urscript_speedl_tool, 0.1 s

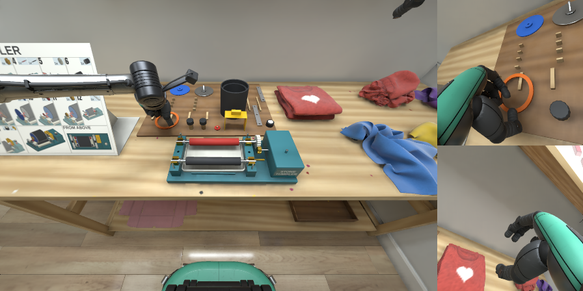R 323 21 371, 9 87 49, 16 -50 85, 48, tips 15 15 125, 24 78 126, 6 79 126, -10 40 66, -21 39 59. L -176 327 397, 3 100 9, 51 7 -86, 10, tips 18 -28 106, 18 -63 108, 6 -43 74, -9 -40 66, -21 -39 60. Base. Head 0 34. Camera 374, 0 76 65, 100 0 0

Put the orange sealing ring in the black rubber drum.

speedl(in_tool([0.000, 0.000, 0.000, 0.00, 0.00, 0.00]), a=5) # right
rq_move(127) # right
set_thumb([0.000, 0.000, 0.000]) # right
set_index([0.000, 0.000, 0.000]) # right
set_middle([0.000, 0.000, 0.000]) # right
set_ring([0.000, 0.000, 0.000]) # right
set_little([0.000, 0.000, 0.000]) # right
speedl(in_tool([-0.003, 0.000, 0.038, 0.00, 0.00, 0.00]), a=5) # left
rq_move(232) # left
set_thumb([0.002, -0.010, 0.001]) # left
set_index([0.000, 0.000, 0.000]) # left
set_middle([0.000, 0.000, 0.000]) # left
set_ring([0.000, 0.000, 0.000]) # left
set_little([0.000, 0.000, 0.000]) # left
set_base([0.000, 0.000, 0.00])
set_head([0.00, 0.00])
